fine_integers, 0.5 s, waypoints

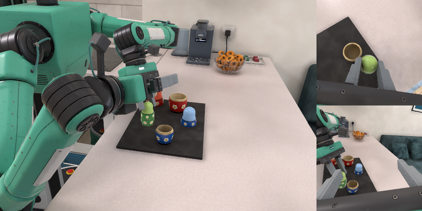R 484 -406 1130, 44 89 -14, 87 -38 31, 110. L 453 -243 993, 33 -37 -87, -74 -67 0, 30. Camera 561 -927 1336, -10 89 -45, 99 12 2
48417,-40558,113023,-15516,-13467,-16436,11000,45322,-24338,99290,26094,-11494,6855,3007

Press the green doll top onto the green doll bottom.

48421,-40568,113005,-15513,-13480,-16440,11000,46291,-24091,99480,26084,-11492,6898,2051
